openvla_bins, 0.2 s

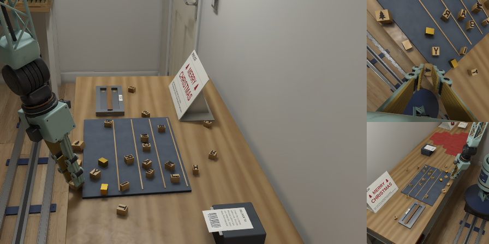R -320 157 1223, 20 81 54, 79 19 -58, 24. Base. Camera 820, 7 -86 -51

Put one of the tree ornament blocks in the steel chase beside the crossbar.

129 119 124 126 128 127 21 128 128 128
